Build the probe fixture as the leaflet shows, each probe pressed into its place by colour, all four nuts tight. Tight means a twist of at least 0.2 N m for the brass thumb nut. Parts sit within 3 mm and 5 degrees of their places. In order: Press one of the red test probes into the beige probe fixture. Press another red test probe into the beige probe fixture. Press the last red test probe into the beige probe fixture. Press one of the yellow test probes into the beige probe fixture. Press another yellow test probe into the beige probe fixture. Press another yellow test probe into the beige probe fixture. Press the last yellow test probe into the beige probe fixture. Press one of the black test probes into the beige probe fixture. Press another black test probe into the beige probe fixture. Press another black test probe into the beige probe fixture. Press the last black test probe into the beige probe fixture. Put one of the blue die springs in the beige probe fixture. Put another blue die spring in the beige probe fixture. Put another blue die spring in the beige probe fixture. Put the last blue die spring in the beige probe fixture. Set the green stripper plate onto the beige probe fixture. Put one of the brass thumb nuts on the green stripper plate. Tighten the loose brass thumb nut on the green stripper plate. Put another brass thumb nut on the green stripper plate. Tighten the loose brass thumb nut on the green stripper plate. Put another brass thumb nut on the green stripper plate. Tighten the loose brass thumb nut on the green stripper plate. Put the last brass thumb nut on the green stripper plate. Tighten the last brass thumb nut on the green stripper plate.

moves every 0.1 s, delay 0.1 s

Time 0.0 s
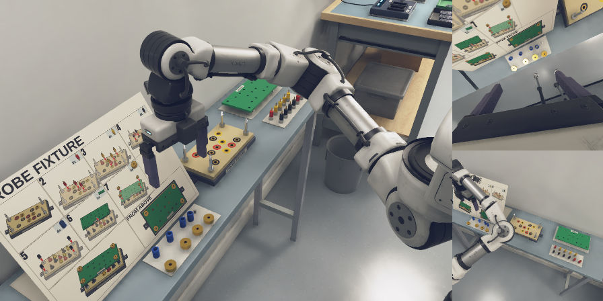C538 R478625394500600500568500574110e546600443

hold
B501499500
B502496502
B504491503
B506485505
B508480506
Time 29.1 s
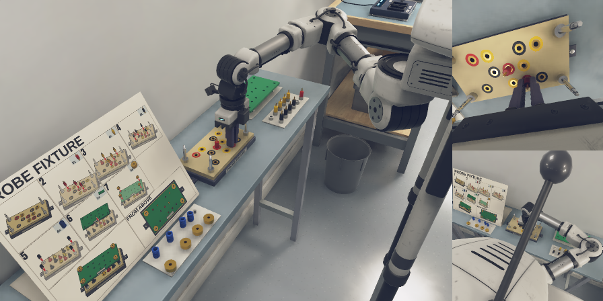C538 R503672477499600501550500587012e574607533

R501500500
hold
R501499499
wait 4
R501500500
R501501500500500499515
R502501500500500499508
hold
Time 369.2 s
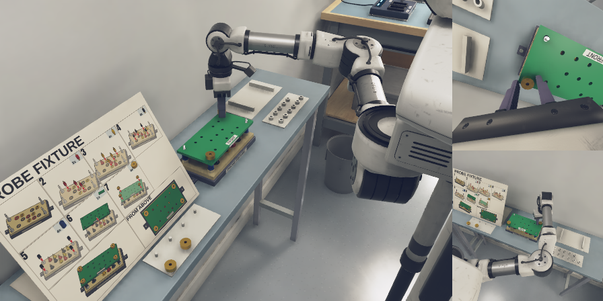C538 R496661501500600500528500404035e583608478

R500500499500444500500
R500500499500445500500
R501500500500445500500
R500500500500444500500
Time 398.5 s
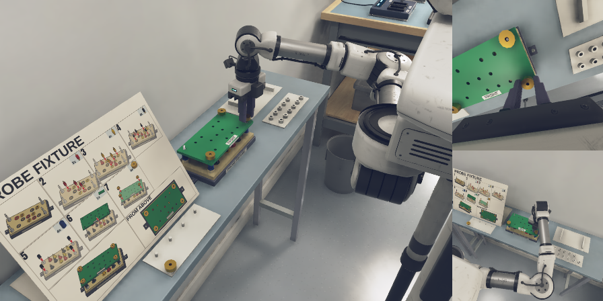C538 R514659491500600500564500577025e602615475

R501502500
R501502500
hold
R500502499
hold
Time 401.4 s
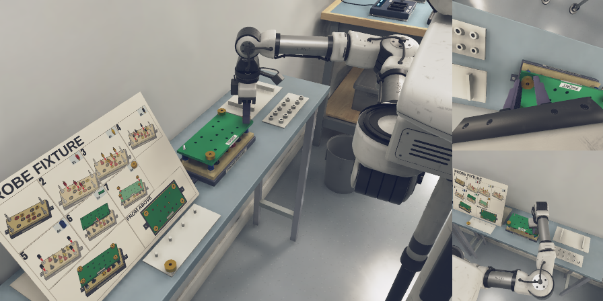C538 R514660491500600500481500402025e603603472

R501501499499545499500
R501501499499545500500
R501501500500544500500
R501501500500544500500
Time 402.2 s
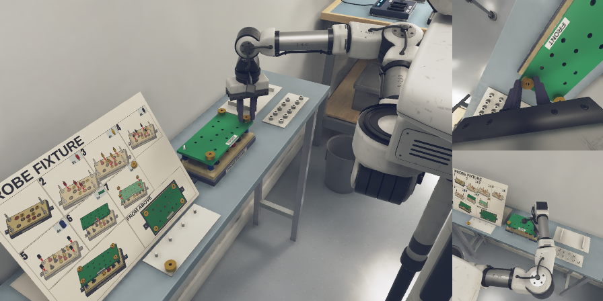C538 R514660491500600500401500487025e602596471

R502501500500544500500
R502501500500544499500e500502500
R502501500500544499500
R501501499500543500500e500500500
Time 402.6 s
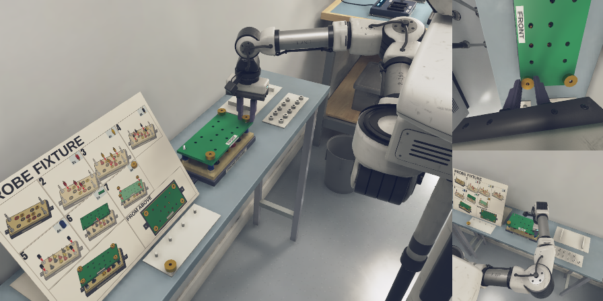C538 R514660491500600500412500547025e602595470

R501501499500535500500
R501501499499525499500
R501501499499514499500
hold
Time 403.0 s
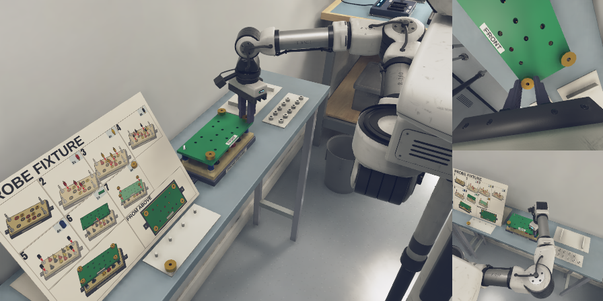C538 R514660491500600500441500581025e602592470

hold
hold
R501501499500499500514
R501501499500499500510
hold
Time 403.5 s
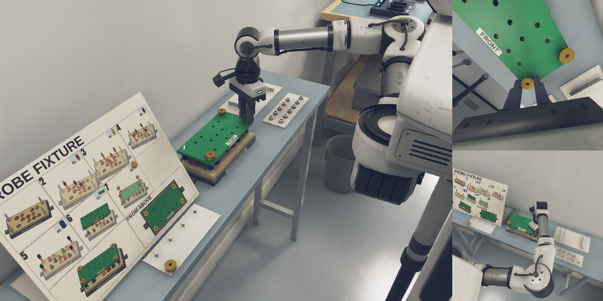C538 R514660491499600500443499582025e602592469

hold
hold
hold
R500500500500496500500
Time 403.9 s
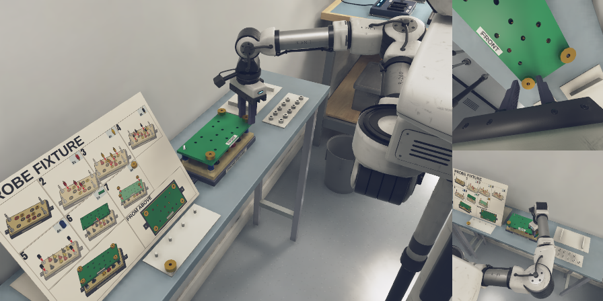C538 R514661490500600500442500582035e602592469

R500500500500488500500
R500499500500479500500
R500499500500472500500
R500500500500464500500
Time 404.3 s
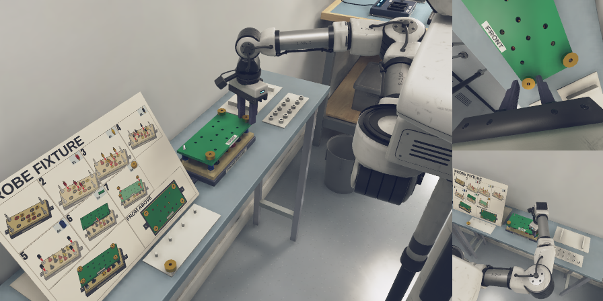C538 R514660490500600500427500568035e602594470

R499500500500454500500
R499500500500448500500
R500500500500446500500
R500501500500446500500
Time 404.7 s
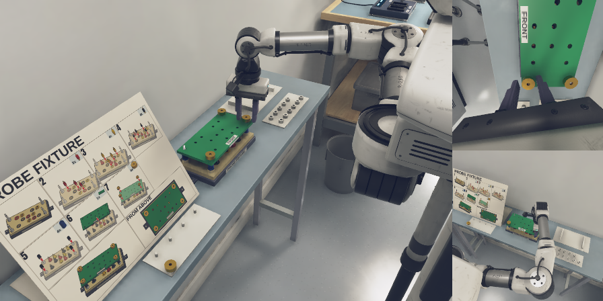C538 R514660490500600500401500510035e603599471

R500501500500445500500
R500500500500445500500e500515503
R500500501501446500500
R500501501500446500500
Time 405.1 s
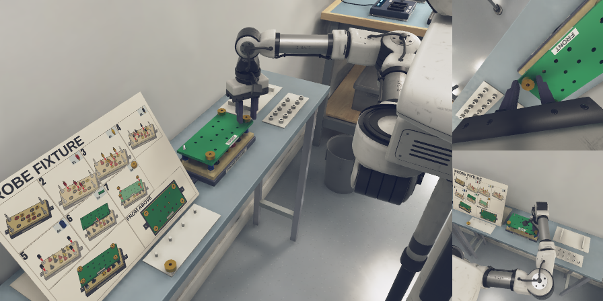C538 R514660490500600500421500438035e603605472

R499500501500445500500
R500500501500445500500
R501500500500446500500
R501500500500446500500
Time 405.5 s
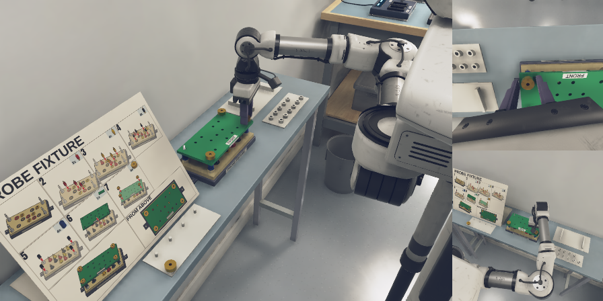C538 R514661491500600500487500401035e603608473

R500500500500446500500
R500500500500445500500
R500500500500445500500
R500501500500446500500
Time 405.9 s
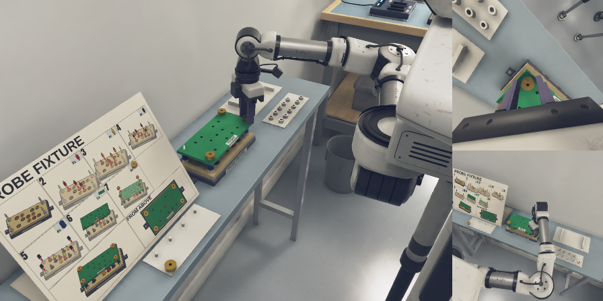C538 R514660491500600500559500420035e603612474

R499500500500446500500
R499500500500446500500
R500500500500445500500
R500501500500445500500
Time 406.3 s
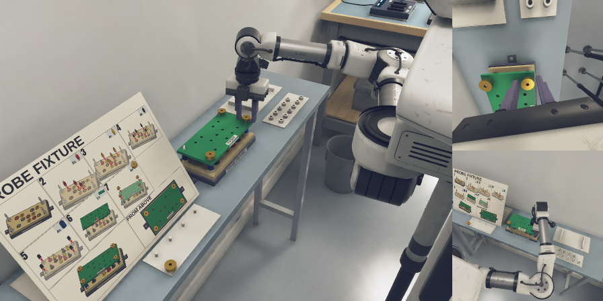C538 R514661491500600500599500483035e602614474

R500500500500445500500
R500500500500446500500
R500500500500446500500
R500500500500450500500
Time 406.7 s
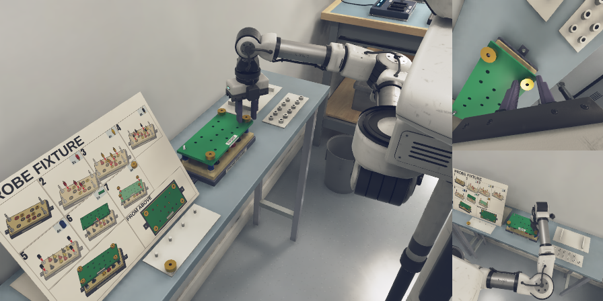C538 R514661491500600500583500556035e602617475

R500500500500457500500
R500500499500470500500
hold
R500500500500496500500
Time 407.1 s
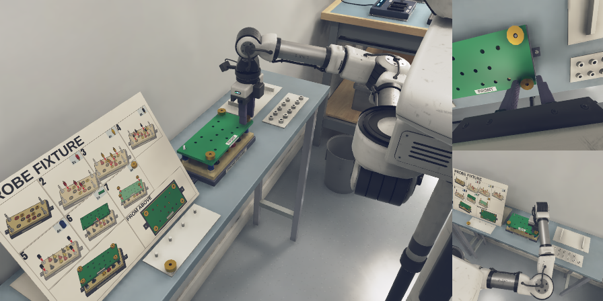C538 R514661491500600500543501590035e602618475

hold
hold
hold
R500500500500501500465
hold
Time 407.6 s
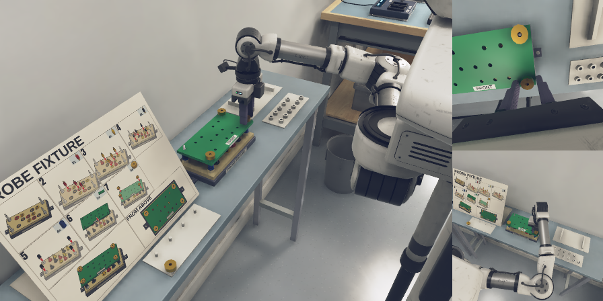C538 R514661491500600500542501591035e602618475

hold
hold
hold
hold
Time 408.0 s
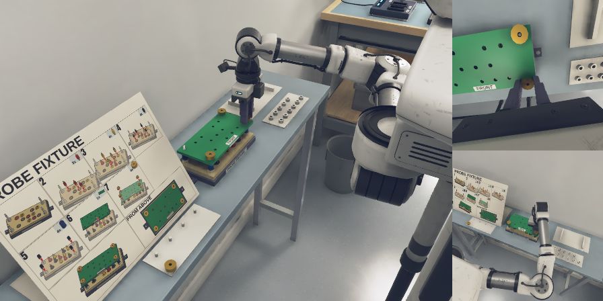C538 R514661491500600499542501591024e602618475

R500500500500504500500
R500500500500512500500
R500500500500525500500
R500500500500538500500
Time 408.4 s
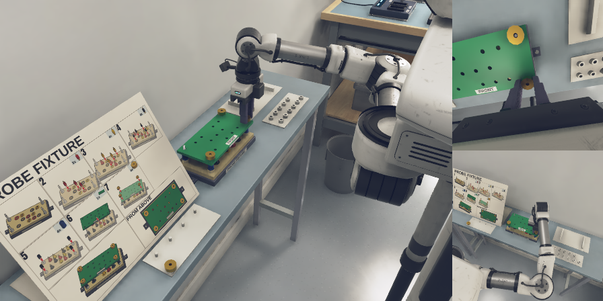C538 R514661491499600499557501582023e602617475

R500500500500548500500e500498500
R501500501500553499500
R501500501500555499500
R501500501500555500500
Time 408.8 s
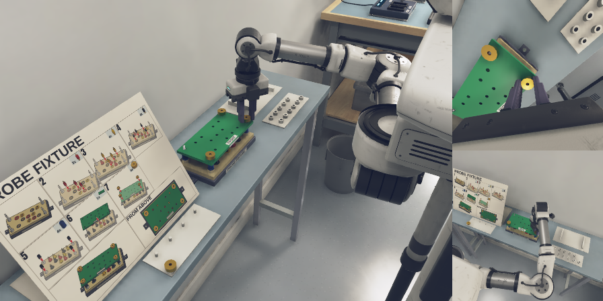C538 R514661491500600500597500524023e602616475

R501500500500555500500
R502500500500555500500
R502500500500555499500
R501500500500555499500
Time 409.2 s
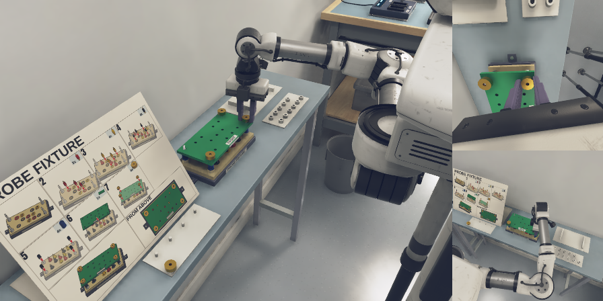C538 R514661491500600500587500450023e602613474

R501500500500555500500
R502499500500555500500
R502499500500555499500e501494499
R502499500500555499500
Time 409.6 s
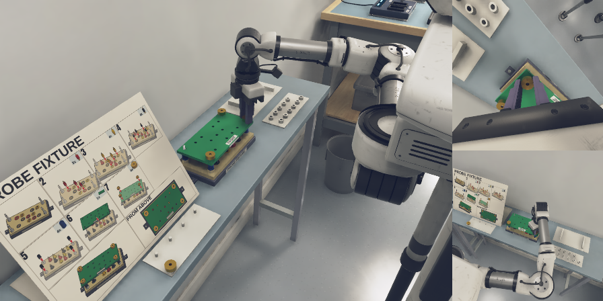C538 R514661491500600500527500404023e603610474

R502499500500555500500
R502499500500556500500
R502499500500556499500
R501499500499555499500
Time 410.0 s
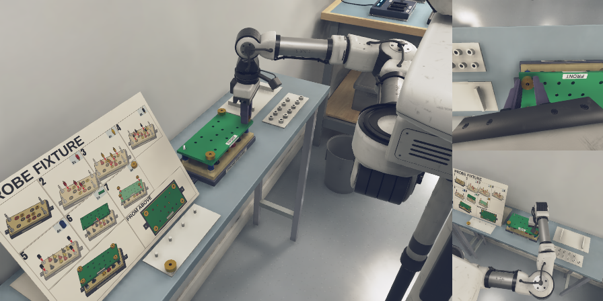C538 R514661491500600501451500413023e603606473

R501499500499555500500
R501499500500555500500
R501499499500555500500
R501499499500555500500
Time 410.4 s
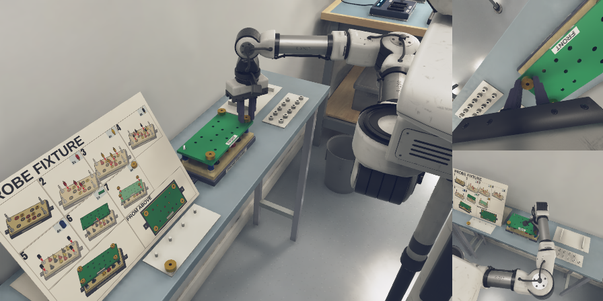C538 R514661491500600500404500472023e603602472

R501499499500555500500
R501499499499555500500
R501499499499555500500
R501499499500555500500
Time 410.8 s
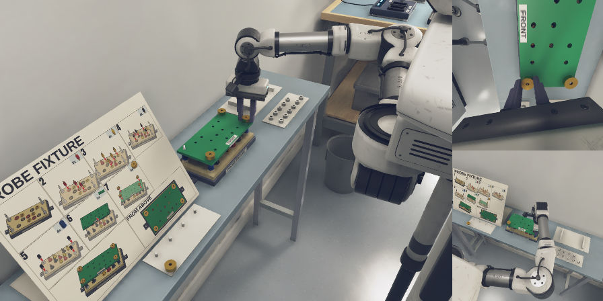C538 R514661491500600500412500547023e602596471

R500499500500554500500e497488496
R500499500500553500500
R500499500500545500500
R500499500500534500500
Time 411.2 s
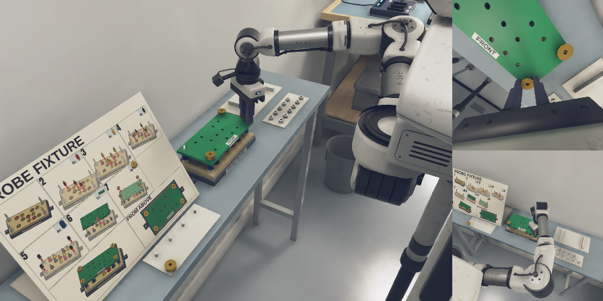C538 R514661491500600500465500594023e601591469

R500499501500521500500
hold
hold
hold
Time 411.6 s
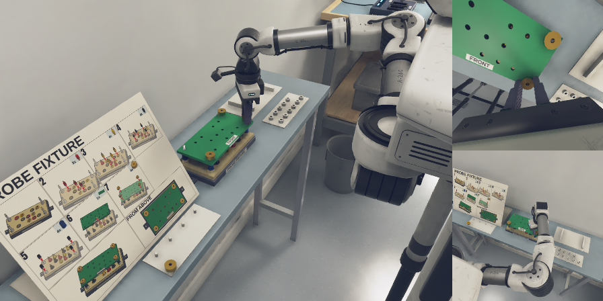C538 R514661491500600500483500598023e601589468

R500499501500500500514
R500499501500500500512
hold
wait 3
R500500499500495500500
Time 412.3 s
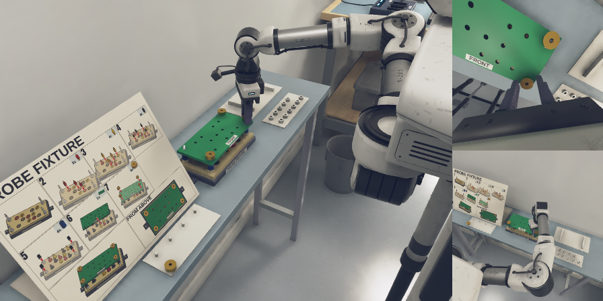C538 R514661491500600500483500598035e601589468

R500501499500488500500
R500501499500479500500
R500500499500472500500
R500500499500463500500
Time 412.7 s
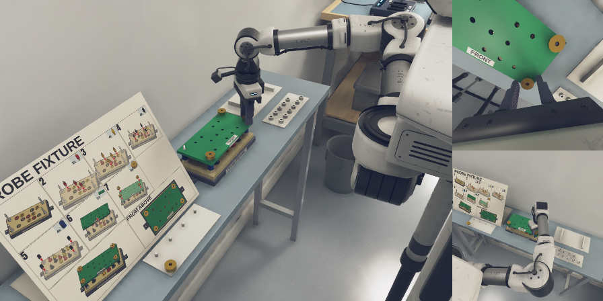C538 R514661491500600500463500593035e601591469

R501500500500454500500
R501500501500448500500e503517505
R500500500500445500500
R499500500500445500500
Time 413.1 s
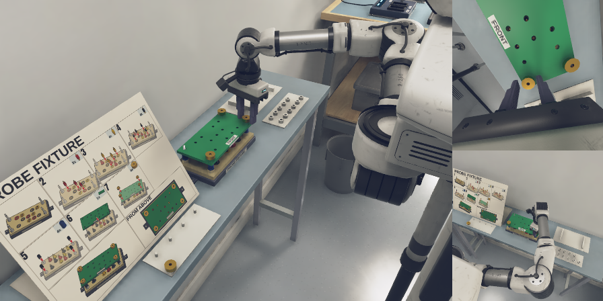C538 R514661491500600500414500551035e602597471

R499500500500445500500
R500500501500445500500
R500500501500445500500
R500500500500445500500
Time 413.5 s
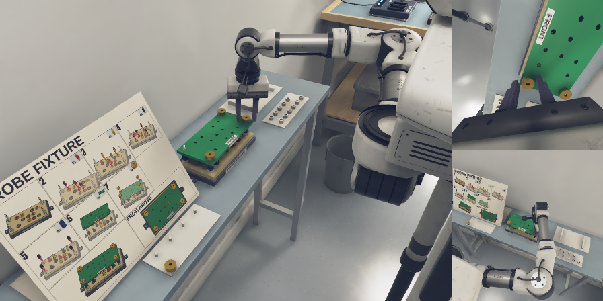C538 R514661491500600500403500476035e603602472

R500500499500445500500
R500500499500445500500
R500500500500445500500
R500500500500445500500
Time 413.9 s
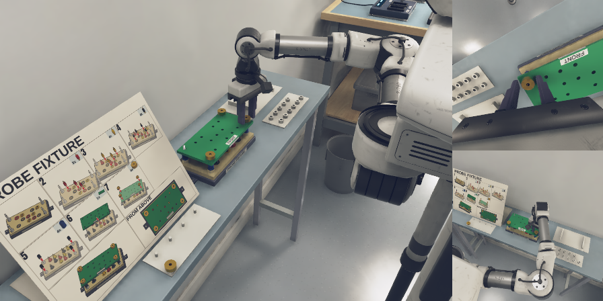C538 R514661491500600500448500415035e603606473

R500501500500445500500
R500500500500445500500
R500500500500445500500
R500500500500445500500e500512502
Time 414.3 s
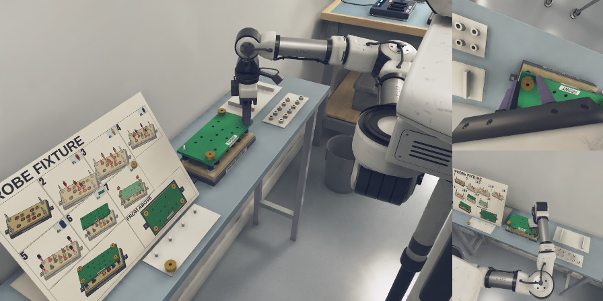C538 R514661491500600500522500403035e602610474

R500500500500445500500
R500500500500445500500
R500499500500445500500
R500500500500445500500
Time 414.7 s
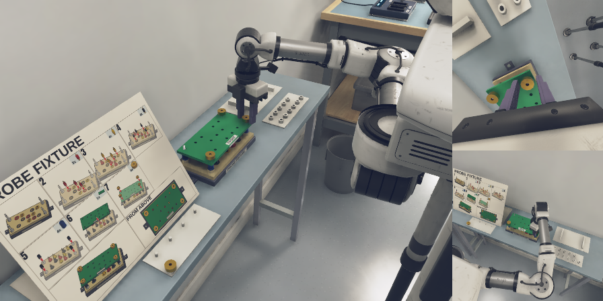C538 R514661491500600500584500446035e602613474

R500500500500445500500
R500501499500445500500
R499501499500445500500
R499501500500445500500
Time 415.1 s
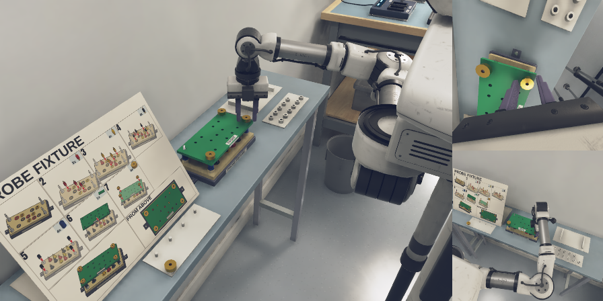C538 R514661490500600500598500521035e602616475

R500500500500445500500
R501500500500450500500
R501499500500457500500
R500500500500470500500
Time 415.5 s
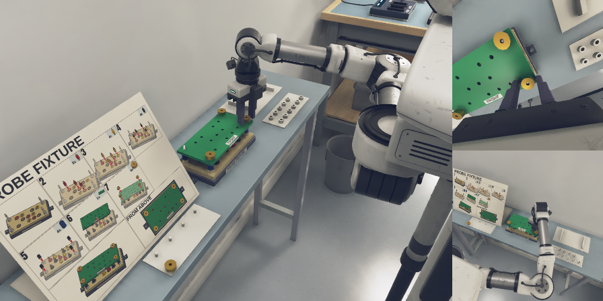C538 R514661490499600500559500581035e602618475

R500500500500485500500
hold
hold
hold
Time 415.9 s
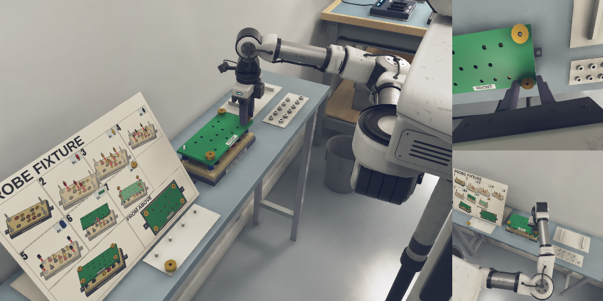C538 R514661490499600500542500591035e602618475

hold
hold
R500500500500500500465
hold
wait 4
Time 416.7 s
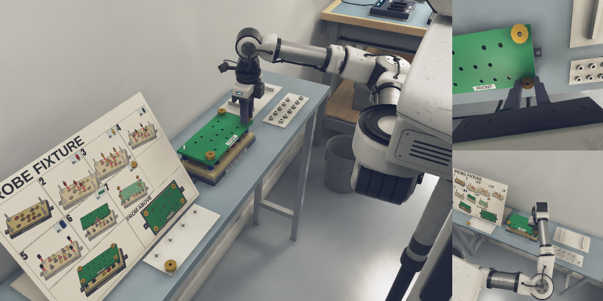C538 R514661490499600500542500591025e602618475

R499500500500502500500
R499500500500509500500
R499500500500518500500
R500500500500532500500e499500500
